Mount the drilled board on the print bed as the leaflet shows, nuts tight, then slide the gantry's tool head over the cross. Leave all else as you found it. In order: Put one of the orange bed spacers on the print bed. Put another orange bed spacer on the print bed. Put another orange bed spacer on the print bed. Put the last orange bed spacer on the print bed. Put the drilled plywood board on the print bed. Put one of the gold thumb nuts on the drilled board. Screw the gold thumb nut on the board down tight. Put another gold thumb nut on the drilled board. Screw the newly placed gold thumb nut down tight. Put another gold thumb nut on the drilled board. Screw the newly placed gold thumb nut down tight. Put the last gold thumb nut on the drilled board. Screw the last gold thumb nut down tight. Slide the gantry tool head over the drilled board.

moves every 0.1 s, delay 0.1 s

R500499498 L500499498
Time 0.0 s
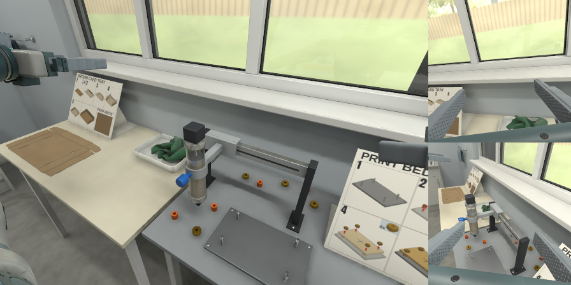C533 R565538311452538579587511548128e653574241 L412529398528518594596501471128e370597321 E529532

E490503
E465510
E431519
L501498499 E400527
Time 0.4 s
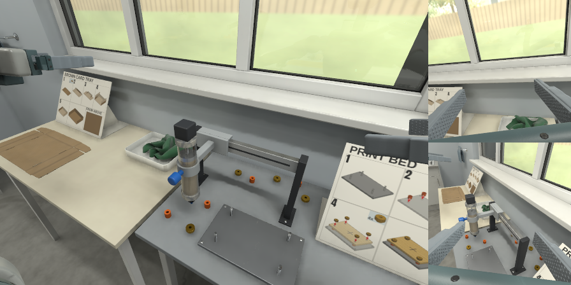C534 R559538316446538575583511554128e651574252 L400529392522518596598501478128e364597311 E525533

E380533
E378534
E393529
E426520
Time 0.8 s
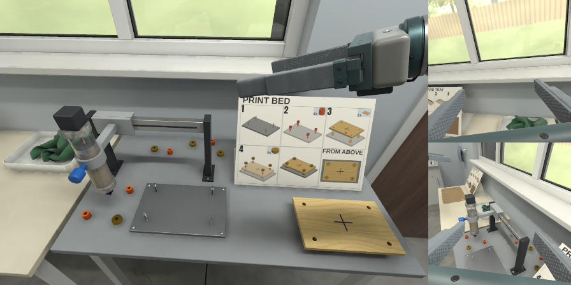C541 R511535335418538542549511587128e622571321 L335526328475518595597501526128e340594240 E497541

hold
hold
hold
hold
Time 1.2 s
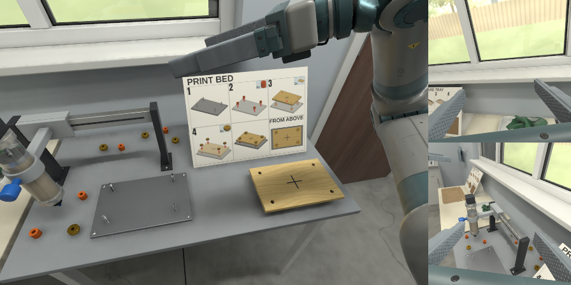C544 R490534335411538525531511594128e602570343 L319525295457518588590501544128e341593210 E486544

hold
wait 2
B499504500
B497513498
R500499499 B494527496
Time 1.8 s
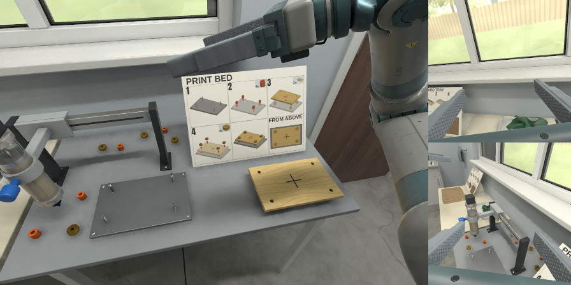C544 R490534335411538525531511594128e602570344 L319524295456518588590501544128e341593209 E486544

B491540495
B488550494
B487557492
B486562492
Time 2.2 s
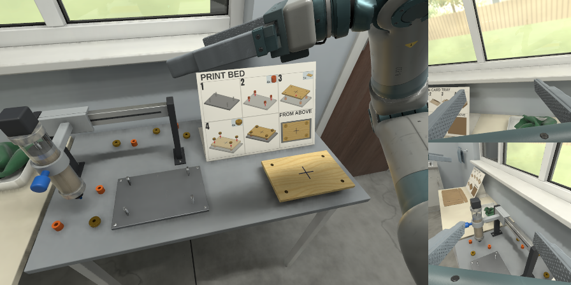C544 R490534335411538525531511595128e601570343 L318525294456518588590501544128e341593209 E486544

B486562492
B486559492
B488553493
B490545494
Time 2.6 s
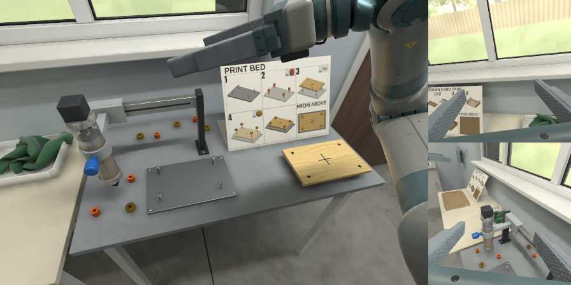C544 R490534336411538525531511594128e605570346 L319525295457518588590501544128e344593210 E486544

B493534495
B495521497
hold
hold
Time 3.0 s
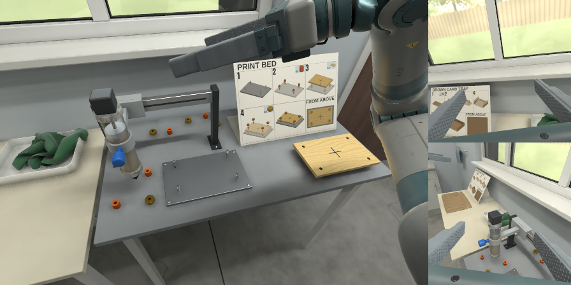C544 R491534336411538525531511594128e604570344 L319525295457518588590501544128e342592210 E486544

hold
hold
hold
hold
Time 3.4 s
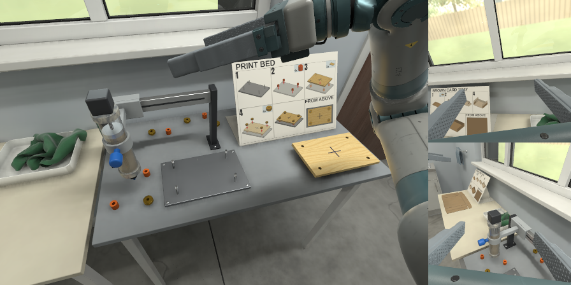C544 R490534336411538525531511594128e602570343 L319525295456518588590501544128e341592209 E486544

hold
hold
hold
hold
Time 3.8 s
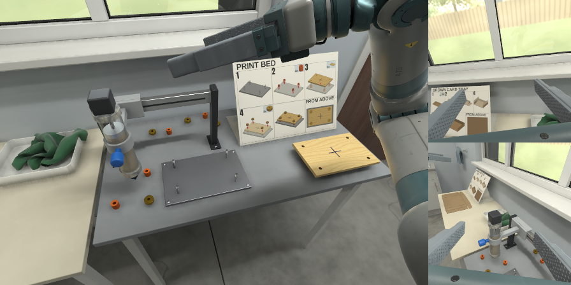C544 R490534336411538525531511594128e602570344 L319525295456518588590501544128e341593209 E486544

hold
R515495504498500496500 L511496500498504500500
R530492509495499491500 L521494501496507500500
R548490515492499486500 L529496501494511500500
R559493518490498483500 L533500501494512500500
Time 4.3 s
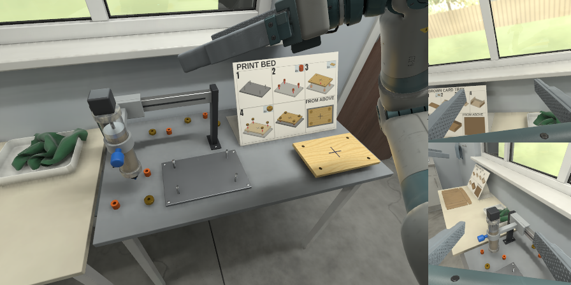C544 R496532338413544523531512594128e605567343 L322524295461521590592502540128e341591209 E486544

R565495520489498482500 L533504501494513500500
R567497520488498481500 L533506502494513500500
R568499521488498480500e526472485 L533507501495513501500
R569502521488499480500e531466478 L533507501495513501500e499500501
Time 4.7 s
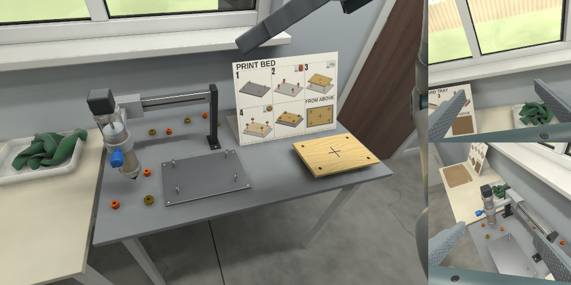C544 R517531345424564514532518593128e615559338 L333526296474527593597504526128e339587208 E486544

R569505522489500481500e537463471 L533507500495514500500e499497500
R569508523490502483500e538464467 L533507500495514500482
R567513524492504486500e536473466 L533508500495514500500
R564520525494506489460e532486468 L533509500495514500500
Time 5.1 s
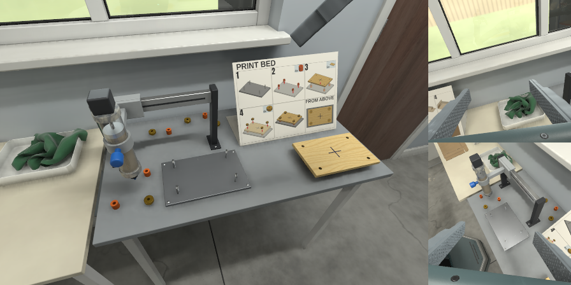C544 R539533352439579504536523591128e626547329 L344528296489532594599506510110e339587208 E486544

R556530526497509495460 L532509500495513500500
R547539525500511500460 L532508500496513500500
R533546522504513507465 L532508499496514500500
R521548517507514512500 L533509499497514500500
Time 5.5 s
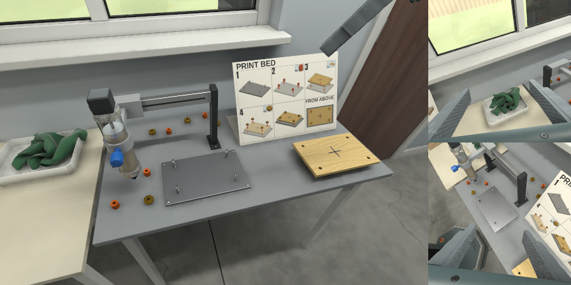C544 R557543361444582507546524586072e638546317 L355531297503537593600506494110e339586208 E486544

R508546512508513516500 L532509498497514499500
R499543509509512518500 L532509498497514499500
R492539507509511519500 L531509498497514499500
R487537505509510520500 L530510499497514500500
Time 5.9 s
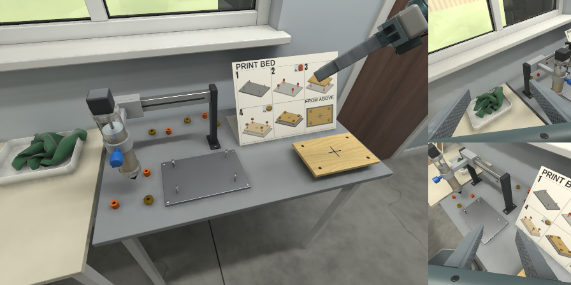C544 R560559366432570523554526580060e652553297 L365535297518540590597505478110e338586210 E486544

R484537503509509521500 L530509499497514500500
R482537503509509521500 L530508499497514500500
R479540503509509521500 L530508499498514500500
R476541504509510520500 L529507499498514500500
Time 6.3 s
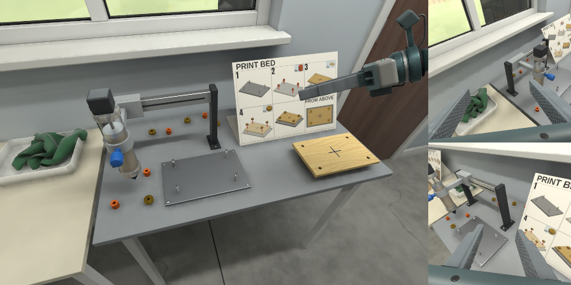C544 R555572368421550536555531578060e659550278 L375538297532544584593504462110e338586211 E486544

R475539504508509518500 L525506499499513499500
R474535503506509514500 L522505499499511499500
R475532503505508512500 L519505499499510499500
R474530502504507509500 L518504499499509500500
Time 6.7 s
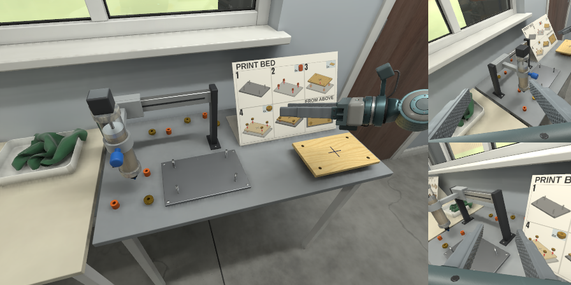C544 R547584369417532547556535575060e660550276 L383540297543544579587503451110e338587212 E486544

R473527502504507506500 L517503499499509500500
R472526501503506504500 L517503499499508500500
R469525501503507502500e488520532 L517503499499509499500
R465525501502508499500e483518539 L519504499500509499500
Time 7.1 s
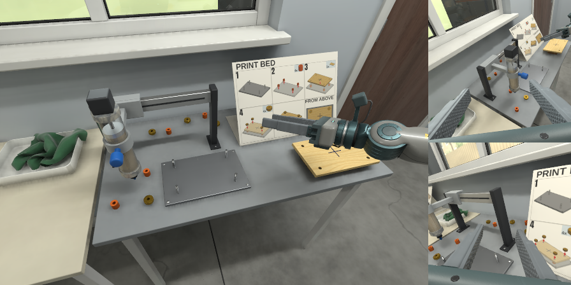C544 R537595370419521555559537572060e658558283 L390542297552546572581502441110e338586213 E486544

R460526501502509496500e476518548 L520504499500510499500
R453527501501510491500 L522505500500511499500
R448526501500512487500 L524505499500513499500
R445523500498512483500 L526507500500514499500e499500504
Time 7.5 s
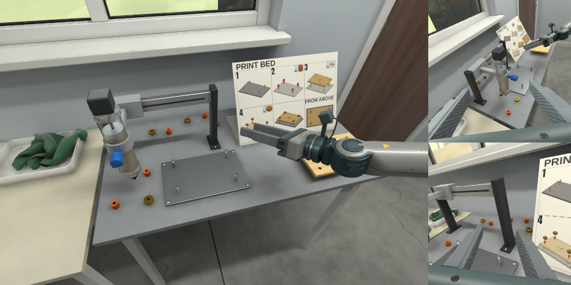C544 R522604371427523564568532566060e651564298 L397544297561546565573501432110e338586214 E486544

R447519500498513480500 L526509499500514498500
R450516499498512479500 L520508499500510498500
R452513499498512479500
R456513499498512480500
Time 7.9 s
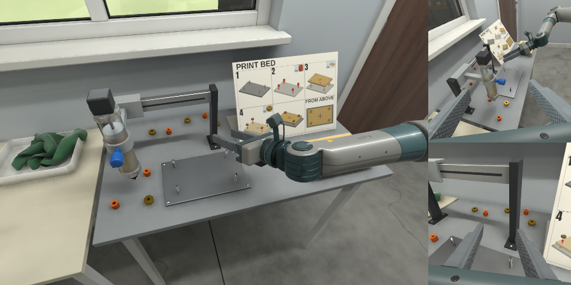C544 R506610372441537572581519556060e629569325 L404546297569545556563500422110e338586216 E486544

R460512499499511482500
R473509499499509487500e431501536
R486504499e461498519
hold
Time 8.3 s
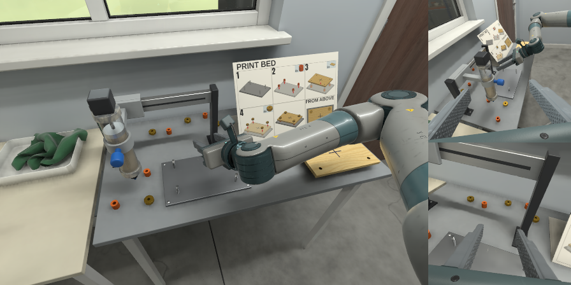C544 R492615371461550577589501545060e600571344 L405547297571544555562500421110e339587216 E486544

hold
hold
hold
hold
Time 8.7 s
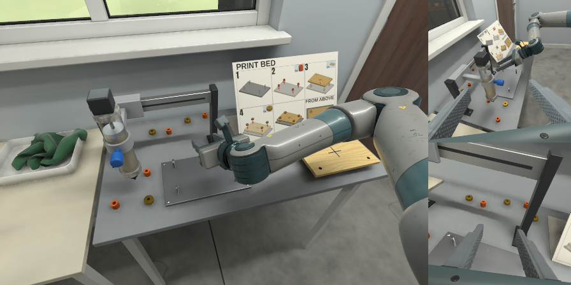C544 R491615371462550578590500544060e596570346 L405547297571544555562500421110e338587216 E486544

hold
L502498498
R501498499
hold
hold
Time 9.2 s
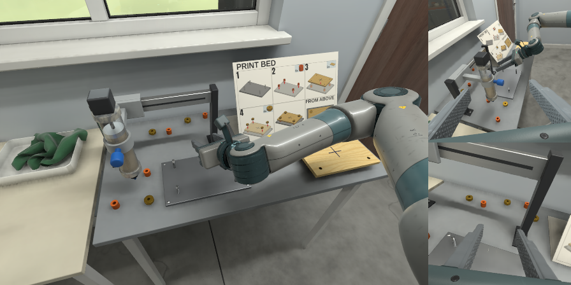C544 R491615371462550578590500544060e596570346 L405547297571544555562500421110e339587216 E486544

R501499499
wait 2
R490498502498494497500
R479497504495488495500
R470498506493483493500
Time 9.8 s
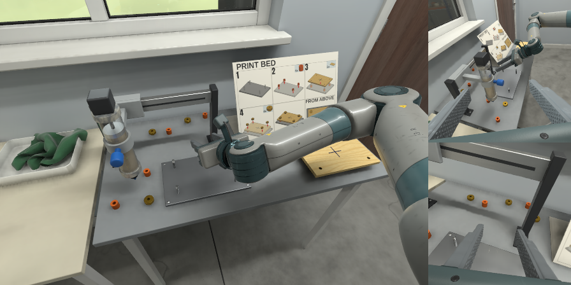C544 R491615371462551577589500545060e596569346 L405546297571544555562500421110e339587216 E486544

R467501505492481493483
R466503505493480494500
R466504504494479495500
R467505502495478496500
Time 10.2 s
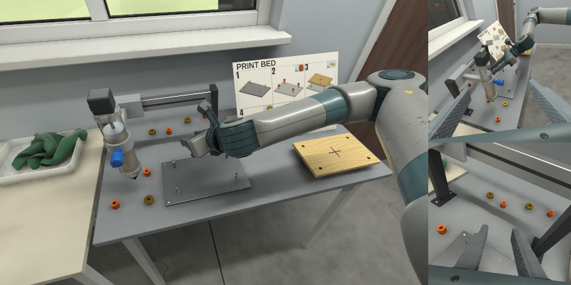C544 R479615374452560564578497562043e594561348 L405546297571544556562500421110e339587216 E486544

R468507498495477497500
R469510494496477498500
R470513489497477499500
R471516483498478500500
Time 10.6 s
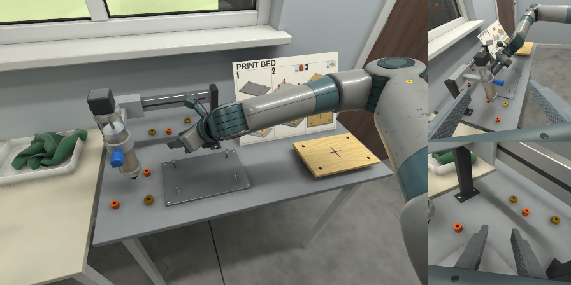C544 R467618373439566544557498582043e591555349 L405546297571544556562500421110e339587216 E486544

R472518476499478501500
R472521470500478502500
R473523467500478503500
R473525470500481503500
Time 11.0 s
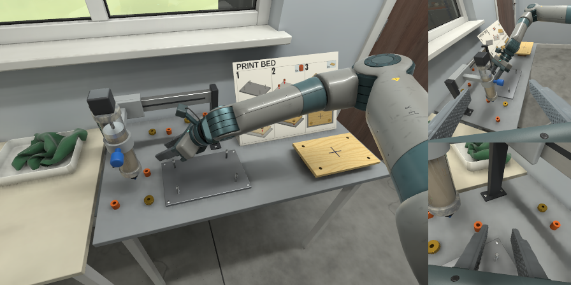C544 R457625366429566526534499594043e586554351 L405546297571544556562500421110e339587216 E486544

R476525477500486503500
R483518485500491502500
R492509493500496501500
L502499499
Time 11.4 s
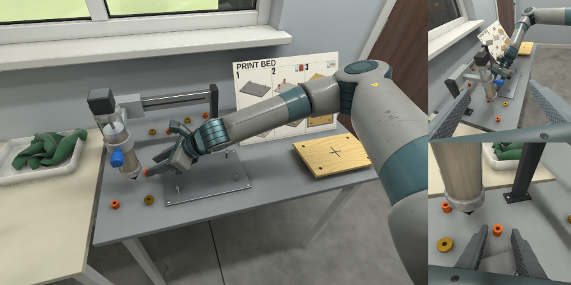C544 R449632358424564514518500598043e580558352 L405547297571544555562500421110e339587216 E486544

hold
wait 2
R495505501
R489511502
R484517502
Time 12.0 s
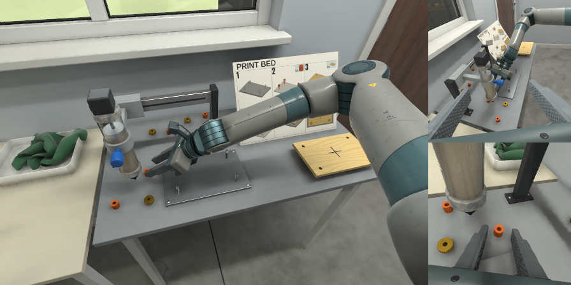C544 R448633358424564514517500598043e578559353 L405547297571544555562500421110e339587216 E486544

R484517502500501499500
R488513502
R494508501
R498503500500500500500
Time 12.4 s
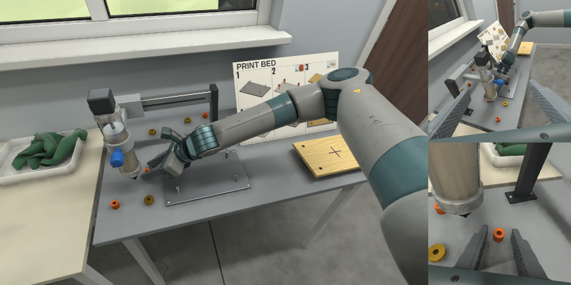C544 R443638359425564514518500598043e572563353 L405547297571544555562500421110e339587216 E486544

hold
hold
R501499499500500500460
R501499499500500500460
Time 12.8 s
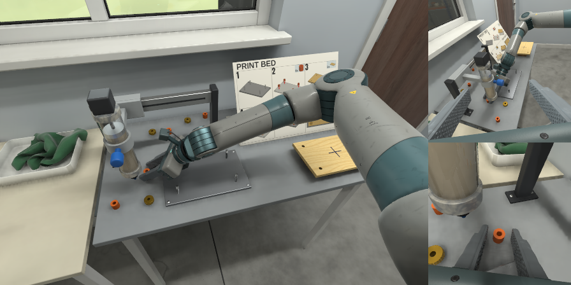C544 R442640359425565514518500598043e571564353 L405547297571544555562500421110e339587216 E486544

R501499499500500501474
hold
R501498499
R501496499500500500500
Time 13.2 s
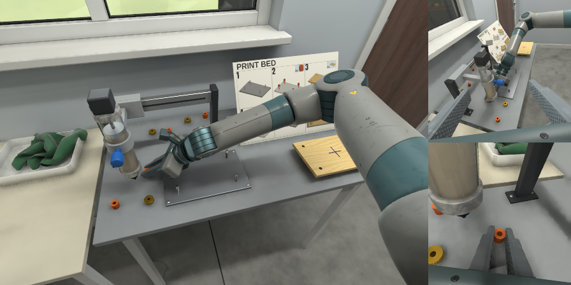C544 R442640359425564514518500598020e572564353 L405547297571544555562500421110e339587216 E486544

R501493499
R501490500
R501489499
R501491499
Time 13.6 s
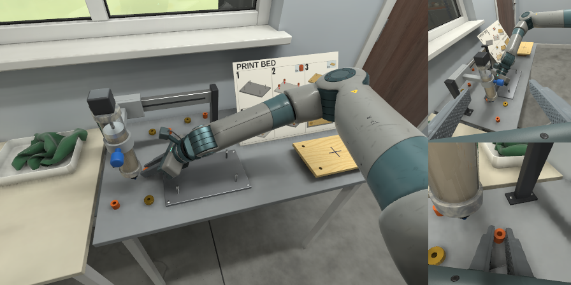C544 R442638359425564514518500598020e572563353 L405547297571544555562500421110e339587216 E486544

hold
hold
hold
R509491500
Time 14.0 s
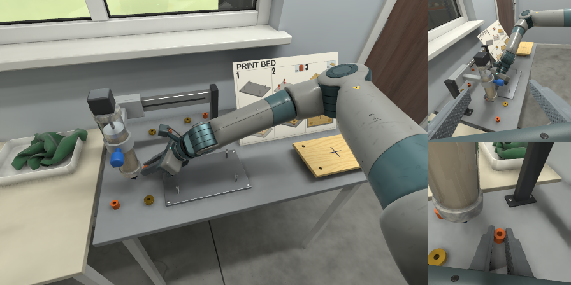C544 R442636359425564514518500598020e572561354 L405547297571544555562500421110e339587216 E486544

R518482502500501500500
R529472509500503500500
R536466514500505500500
R540461516501506500500
